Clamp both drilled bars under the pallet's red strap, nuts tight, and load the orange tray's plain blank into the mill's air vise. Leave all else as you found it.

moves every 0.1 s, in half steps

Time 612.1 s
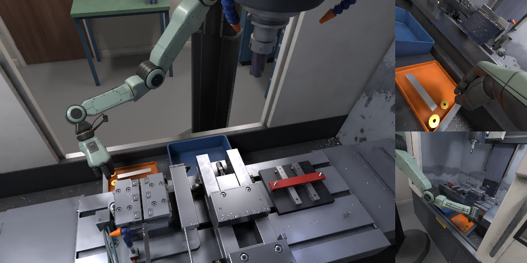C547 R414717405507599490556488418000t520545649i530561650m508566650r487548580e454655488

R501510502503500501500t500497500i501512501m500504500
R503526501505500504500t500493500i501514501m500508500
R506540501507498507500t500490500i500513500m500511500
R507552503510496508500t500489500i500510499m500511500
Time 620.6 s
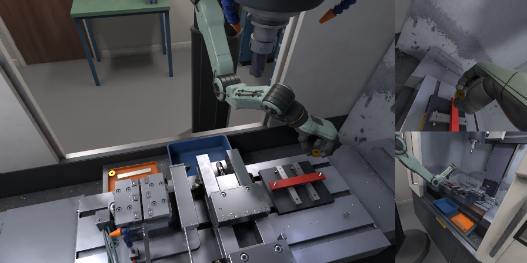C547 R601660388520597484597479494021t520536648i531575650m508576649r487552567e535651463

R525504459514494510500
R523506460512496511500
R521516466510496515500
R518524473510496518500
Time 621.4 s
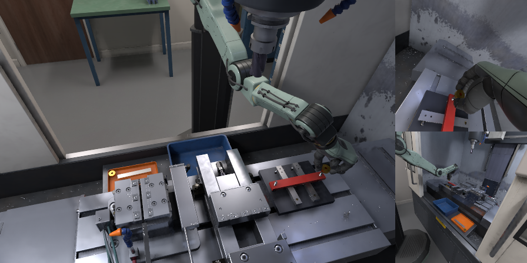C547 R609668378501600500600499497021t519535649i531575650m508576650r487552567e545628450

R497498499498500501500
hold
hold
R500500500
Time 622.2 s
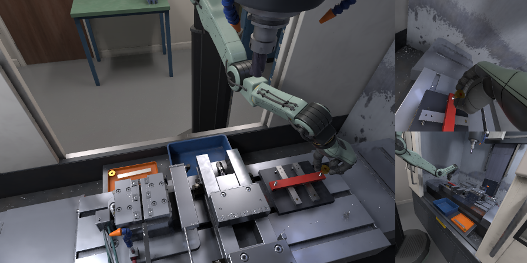C547 R609668378500600500600500494021t519535649i531575650m508576650r487552567e545631452

R499510503500526500500
R500508500500532500500
R500506500500534500500
R500508500500534500500
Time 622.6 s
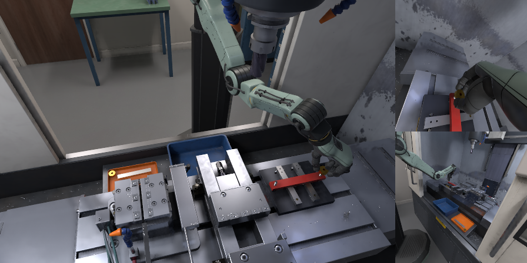C547 R608670378500600500595500470021t519536648i531575650m509577650r487552567e544639457

R500510500500534500500
R501510502500534500500
R501508502500534500500
R498508501498536501500
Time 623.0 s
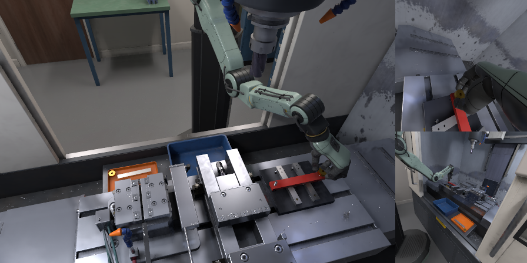C547 R609673378500600501584500446021t519536648i531575650m509577650r487552567e545645462

R500508500498536501500t502510498m499494498
R500506500500534500500
R499502498500534500500
R500504500500534500500
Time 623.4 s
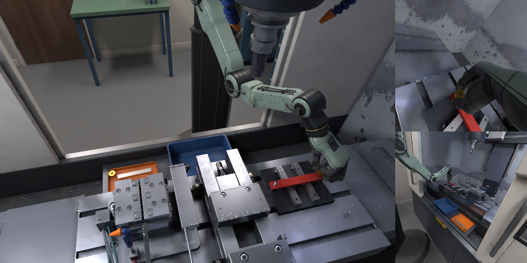C547 R609673378501600500566500425021t520535648i531575650m508576650r487552567e546649467

R500502500498534501500
R500502500499534503500
R500504500501534502500
R500502500500534500500
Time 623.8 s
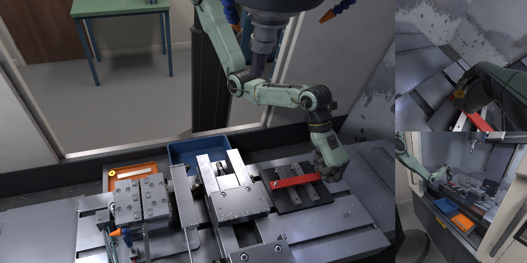C547 R609673378500600500544500410021t520535649i531575650m508576650r487552567e549651470

R500502500500534500500
R500502500501532502500
R500502500501530502500
R500502500498526501500
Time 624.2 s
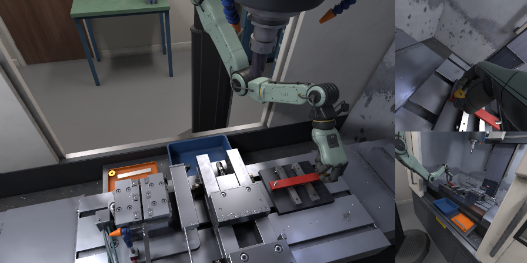C547 R609673378501600500520500402021t520535649i531575650m508576650r487552567e553650471

R497502499498526501500
R497502499501520502500
R500502500501510502500
hold
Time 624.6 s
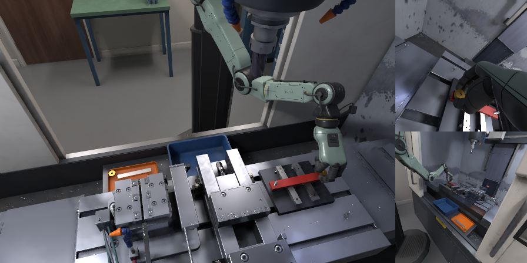C547 R609673378500600500505500400021t520535649i531575650m508576650r487552567e555649472

hold
Rt500508498i499496499m500496499
Rt500503499i500498499m500499499
Rt500499500i500501500m500501500
hold
Rt500499500i500501500m500501500
Rt500499500i500501500m500501500
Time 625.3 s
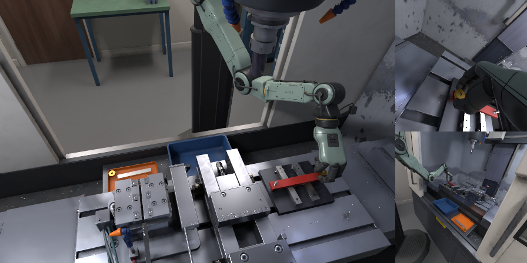C547 R609674378500600500505500400025t520534649i531577650m508578650r487552567e555649472

Rt500497500i500503500m500503500
Rt500494500i500507500m500507500r500499503
Rt500493500i500509500m500508500r500497507
Rr500497508
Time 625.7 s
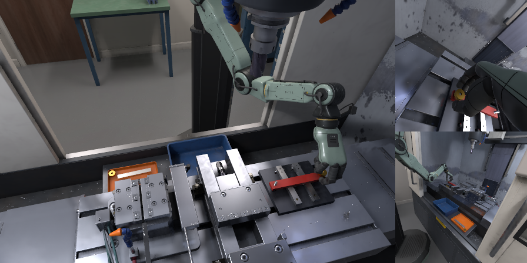C547 R609674378500600500505500400039t520527649i531585650m508585650r487549572e555649472

Rr500498508
hold
Rr500500503
Rr500500502
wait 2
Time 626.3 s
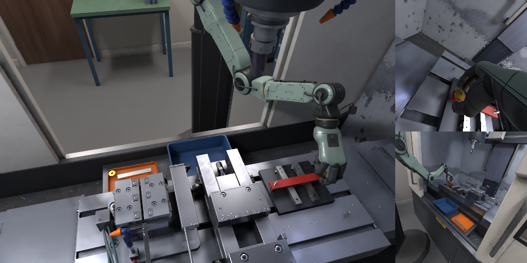C547 R609674378500600500505500400042t520526649i531587650m508587650r487548580e555649472

hold
hold
R498500501
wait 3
R500500493
R501500487
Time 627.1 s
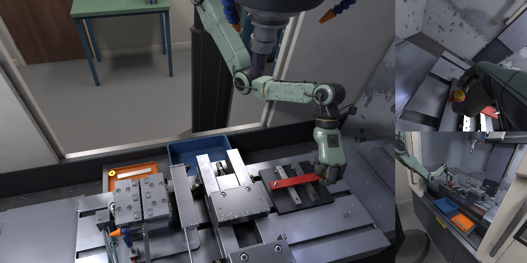C547 R609674377500600500505500400042t520526649i531587650m508587650r487548580e555649472

R500500483
R503500483
R517498483
R530500477t500503500
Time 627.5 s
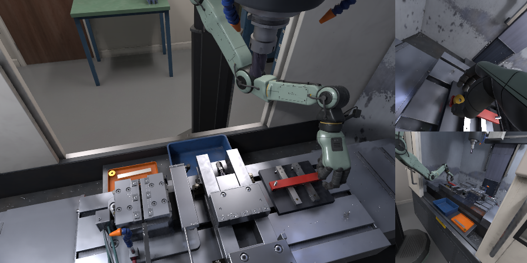C547 R611674374500600500505500400049t518519649i531587650m508587650r487548580e557645469

R525500466t501507500
R508500458t501510499
R484500460t499512499
R464500469t496510498
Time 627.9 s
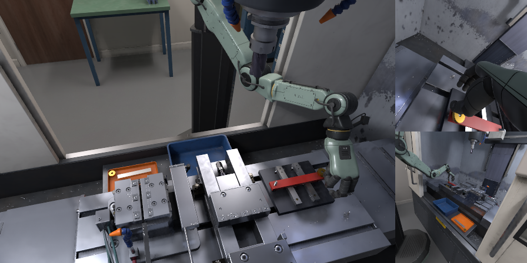C547 R613674367500600501505501400042t525525649i531587650m508587650r487548580e559638464

R453500491
R456502513t493500500
R475502534t495496501
R495502542t497495501
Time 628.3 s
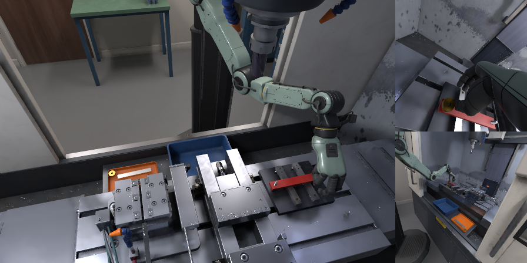C547 R604674369500600500505500400035t516532648i531587650m508587650r487548580e554644466

R517502539t500494501
R534502528t502494501
R545500508t506494501
R546500490t510498501
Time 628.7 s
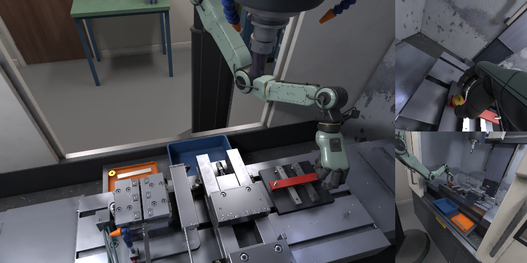C547 R610674373500600500506500400050t511517649i531587650m508587650r487548580e556646469

R533500470t512504500
R511500456t509509500
R482500456t504510499
R464498472t500508499
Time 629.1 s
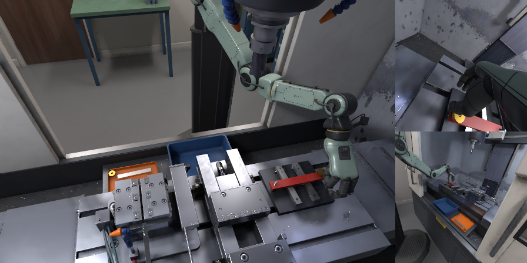C547 R612674366500600500505500400042t528526649i531587650m508587650r487548580e559638465

R455496492t496506499
R456500513t493501500
R471504532t491495501
R491506543t492491502
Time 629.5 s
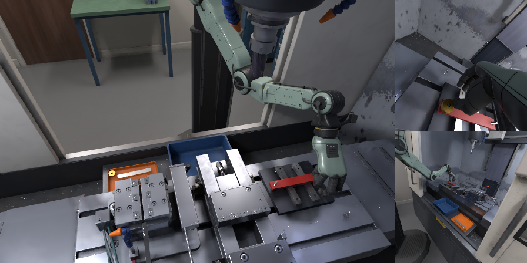C547 R604674369500600500505500400031t519536647i531587650m508587650r487548580e554644466

R515506543t495488502
R537504533t499487502
R548502510t504490501
R545500488t508496501
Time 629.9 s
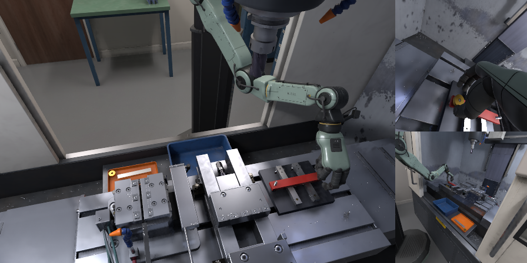C547 R611674373500600500506500400051t514517649i531587650m508587650r487548580e556646469

R530500470t509502501
R508498458t506507500
R482498459t502508500
R464498472t499509499
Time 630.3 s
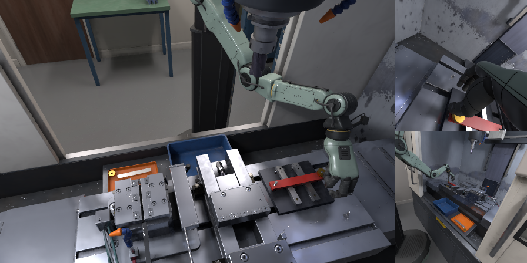C547 R612674366500600500505500400046t528521650i531587650m508587650r487548580e559638465

R454500490t494508499
R452502511t491504499
R467504533t489497500
R487506545t490491501
